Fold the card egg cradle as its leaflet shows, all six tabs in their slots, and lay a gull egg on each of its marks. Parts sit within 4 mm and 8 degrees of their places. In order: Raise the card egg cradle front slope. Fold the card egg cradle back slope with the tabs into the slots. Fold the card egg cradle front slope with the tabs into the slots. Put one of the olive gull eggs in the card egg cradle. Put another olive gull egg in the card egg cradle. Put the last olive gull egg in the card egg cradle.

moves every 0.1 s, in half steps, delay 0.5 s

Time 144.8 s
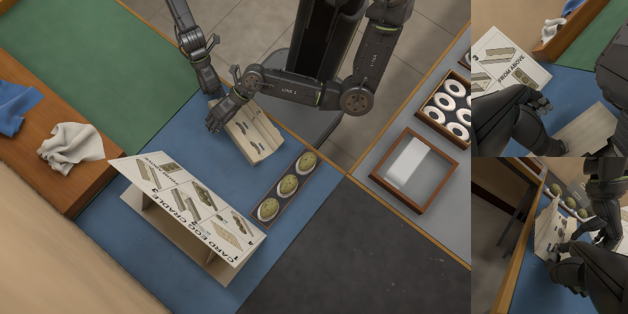C572 R486858423502600498549497413000t528566579i524592602m505534554r492532549l482531546e448776502 L489850394487599490578517560051t513494605i518431605m503430606r489430602l477430592e587806395

Lt500499500
Lt500490499i500505499m500503499
Lt501480497i500510498m500505498
Ri501488504 Lt502469494i500514497m500508498
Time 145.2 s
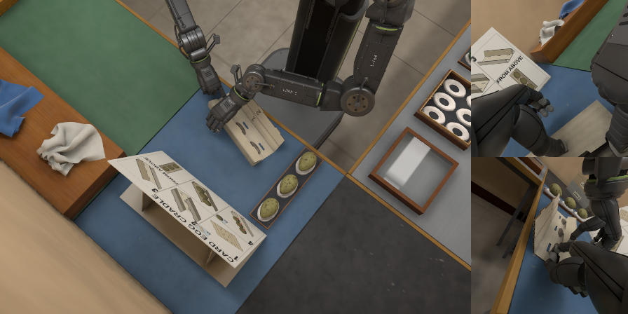C572 R486858423502600498549497413000t528566579i524592601m505534554r492532549l482531546e448776502 L489850394487599490580517558046t513493604i518434605m503434606r489434602l477432592e588806394

Lt500497501i500495501m500497501
Ri501489504 Lt500505501
Lt500513502
Ri501490503 Lt499512501
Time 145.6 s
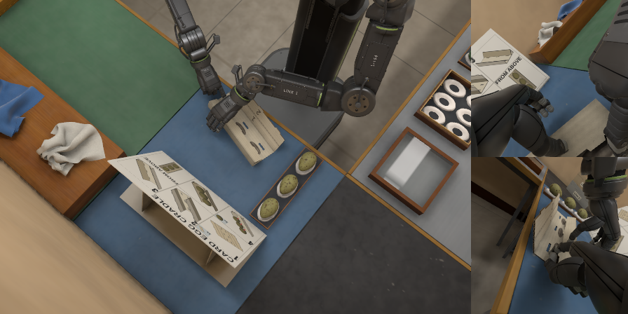C572 R486858423502600498549497413000t528566579i524592601m505534554r492532549l482531546e448776502 L489851394486599490581517556042t513491604i518437605m503436605r489434602l477432592e588806394

Ri501490503 Lt500509501
Lt500506500
hold
Ri501491503 Lt500501500
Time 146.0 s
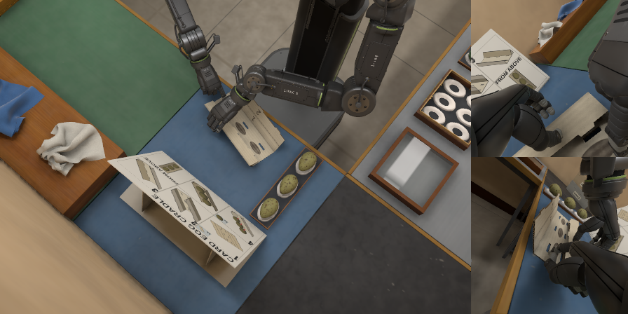C572 R486858423502600498548497413000t528566579i524592602m505534554r492532549l482531546e448776502 L489851394486599490581517556030t513479604i518438605m503436605r489434602l477432592e588806394

Lt500499500
Ri501491502 Lt500498500
Ri501490502 Lt500497500
Lt500496500
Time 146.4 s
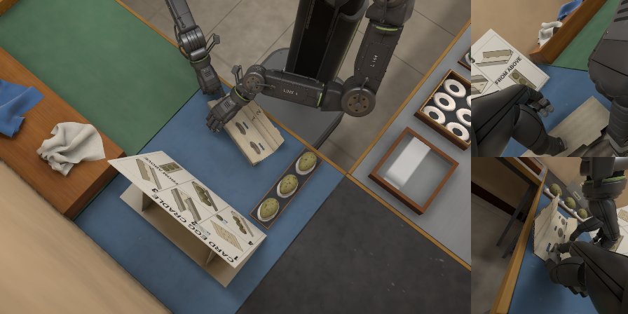C572 R486858423502600498549497413000t528566579i524592602m505534554r492532549l482531546e448776502 L489851394486598490581517556044t513491605i518434605m503434606r489434602l477432592e588806394

hold
Lt500495500
Lt500494500
hold
Lt500493500
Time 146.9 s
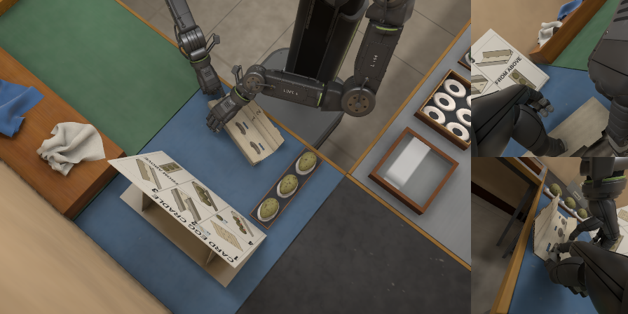C572 R486858423502600498548497413000t528566579i525592602m505534554r492532549l482531546e448776502 L489851394486599490581517556045t513491604i518434605m503434606r489434602l477432592e588806394

L498504496
Ri500490503 Lt500493500
L496506496
L496506496
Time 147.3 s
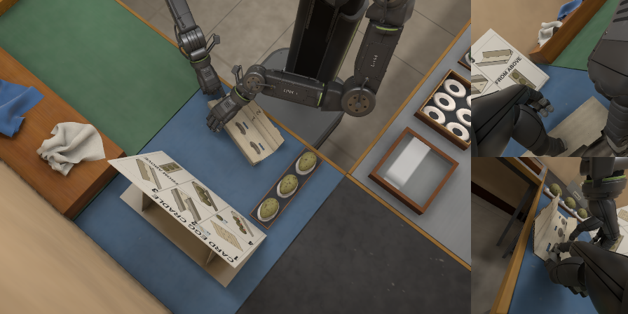C572 R486858423502600498548497413000t528566579i524592602m505534554r492532549l482531546e448776502 L489851394486599490581517556043t512490604i518434605m503434606r489434602l477432592e588806394

L496508496
L496508494
L498508494
L498506494
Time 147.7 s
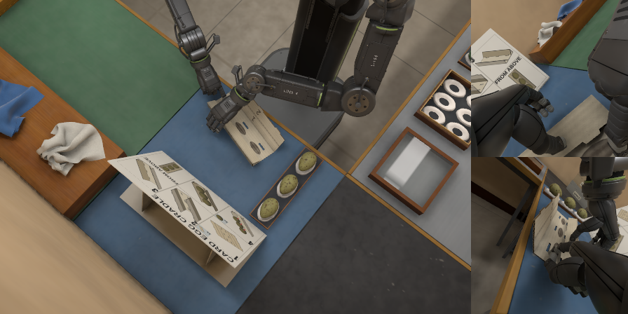C572 R486858423502600498548497413000t528566579i524592602m505534554r492532549l482531546e448776502 L489851394486599490581517556041t513487605i518434605m503434606r489434602l477432592e588806394

L498506494
hold
Ri501490504 L498504496
Lt500498500
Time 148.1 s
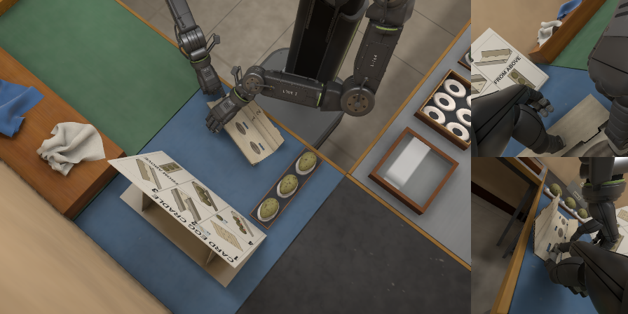C572 R486858423502600498549497413000t528566579i524592602m505534554r492532549l482531546e448776502 L489852394486599490581517556039t512486605i518434605m503434606r489434602l477432592e588806395

Lt500499500
hold
Ri501489503
Lt500500499
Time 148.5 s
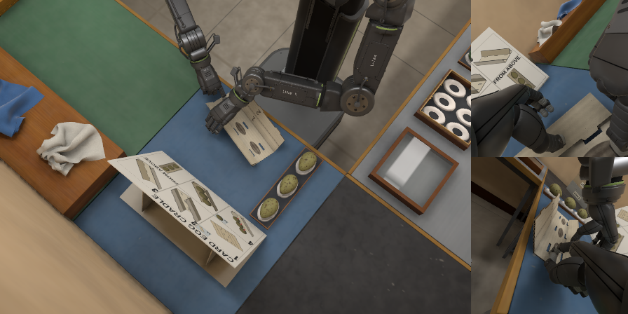C572 R486858423502600498549497413000t528566579i524592602m505534554r492532549l482531546e448776502 L488852394486599490581517556038t513485605i518434605m503434606r489434602l477432592e588806395

R502510504
hold
Lt500500501
Ri501490502 Lt500500501
L502502500
Ri501492502 Lt500501501
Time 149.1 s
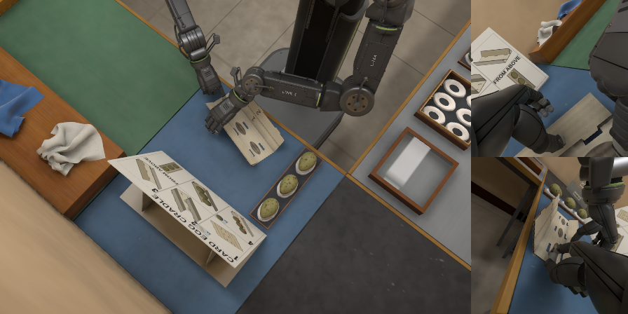C572 R486858423502600498549497413000t528566579i524592603m505534554r492532549l482531546e448776502 L488852393486599490581517556039t513485604i518434605m503434606r489434602l477432592e587806395

Ri501491502 L504502502
L504504502
Lt500502500e500498494
L504504500
Ri500490503 L504504500
L506504500t500502500
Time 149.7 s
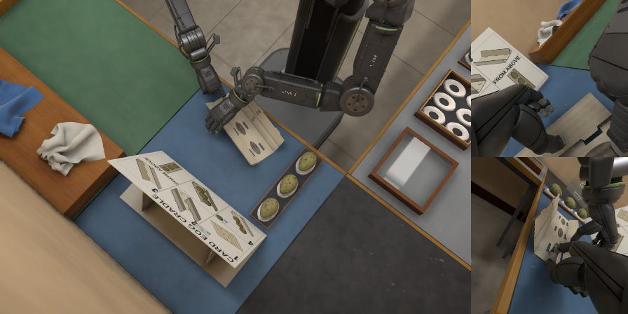C572 R486858423502600498549497413000t528566579i524592602m505534554r492532549l482531546e448776502 L488852394486598490581517556039t513486605i518434605m503434606r489434602l477432592e588806395

hold
Ri500489503 L504506500
hold
hold
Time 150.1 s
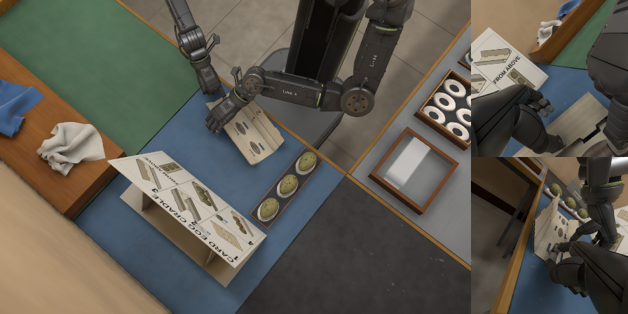C572 R486858423502600498549497413000t528566579i524592601m505534554r492532549l482531546e448776502 L489852394486598490581517556040t512486605i518434605m503434606r489434602l477432592e588806394

Ri500489504
hold
hold
Li500510500m500511500r500511500
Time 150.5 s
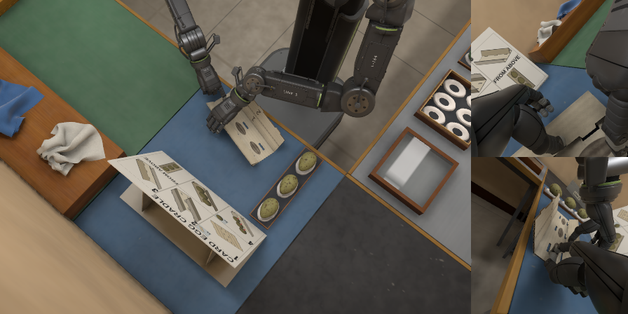C572 R486858423502600498549497413000t528566579i524592601m505534554r492532549l482531546e448776502 L489853394486598490581517556041t513487604i518434605m503434606r489434602l477432592e588806394

Ri501490503 Li501514498m500514497r499515497
Li501514497m500514496r500515496
Li500514497m500514495r501514496
Li499511497m500512496r501511497
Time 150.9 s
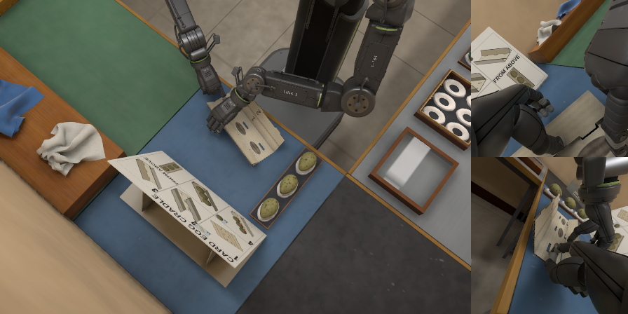C572 R486858423502600498549497413000t528566579i524592602m505534554r492532549l482531546e448776502 L489853394486598490581517556041t513487604i518434605m503434606r489434602l477432592e588806394

Li499511497m501511496r501511497
Li499509497m501507497r501508497
Lm501506497r502509496
Ri501491502 Li499505498m500507497r502510494
